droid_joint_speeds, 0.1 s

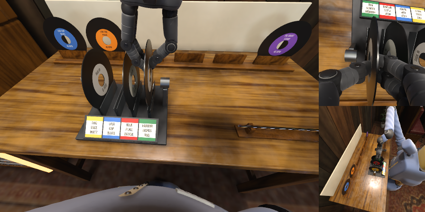R joints 143 22 -89 127 -63 48 114, 406 75 955, -1 10 -99, -11 99 10, 0, tips 0 -8 175, 15 7 177, -15 6 177. Torso joints 305. Base. Head 8 50. Camera 130 8 1116, 64 9 -77, 14 -99 0

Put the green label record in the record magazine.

[-0.04, 0.00, 0.00, 0.04, 0.02, -0.05, 0.04, 1.00, 0.000, 0.000, 0.000, 0.000, 0.000, 0.000, 0.000, 0.000, 0.000, 0.000, 0.000, 0.000, 0.00, 0.00, 0.00]
